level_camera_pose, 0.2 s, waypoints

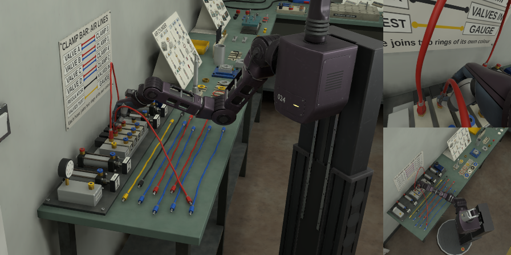R -244 817 1664, -42 87 -27, -55 0 84, 5, tips 14 26 104, 13 52 105, 5 37 54, -8 35 48, -17 32 46. Base. Camera 924, 1 45 89, 100 -3 0
R439704666458587473445500584005t500500500i500500500m500500500r500500500l500500500 B500500500

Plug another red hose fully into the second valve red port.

R439703666458587473445500584005t498498500i500497500m500500508r500499507l499501503
